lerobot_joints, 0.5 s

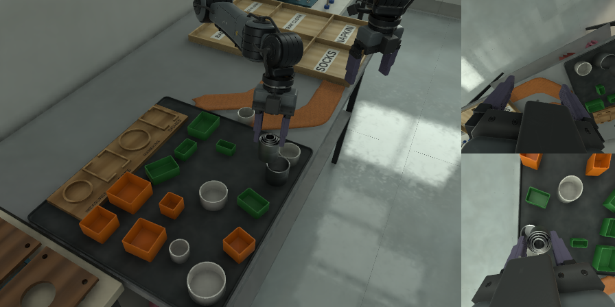R joints -9 10 2 110 -10 -89 48, 428 -324 145, 23 -17 -96, -60 -80 0, 50. L joints 13 -6 -43 101 11 -115 33, 390 -38 231, 0 0 -100, 0 -100 0, 94. Torso joints 595. Base. Camera 992 -665 744, -65 28 -71, 39 92 0
{"right_j1.pos": -8.5, "right_j2.pos": 10.3, "right_j3.pos": 1.8, "right_j4.pos": 110.3, "right_j5.pos": -10.2, "right_j6.pos": -88.8, "right_j7.pos": 48.4, "right_grip.pos": 53, "left_j1.pos": 13.1, "left_j2.pos": -6.0, "left_j3.pos": -42.9, "left_j4.pos": 101.1, "left_j5.pos": 10.8, "left_j6.pos": -115.1, "left_j7.pos": 33.2, "left_grip.pos": 100, "t1.pos": 595.2, "forward.pos": 0.0, "left.pos": 0.0, "turn_left.pos": 0.0}

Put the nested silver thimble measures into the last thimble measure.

{"right_j1.pos": -6.1, "right_j2.pos": 14.6, "right_j3.pos": -6.0, "right_j4.pos": 108.0, "right_j5.pos": -7.6, "right_j6.pos": -87.2, "right_j7.pos": 54.2, "right_grip.pos": 47, "left_j1.pos": 13.1, "left_j2.pos": -6.0, "left_j3.pos": -42.8, "left_j4.pos": 101.1, "left_j5.pos": 10.8, "left_j6.pos": -115.1, "left_j7.pos": 33.1, "left_grip.pos": 100, "t1.pos": 595.2, "forward.pos": 0.0, "left.pos": 0.0, "turn_left.pos": 0.0}
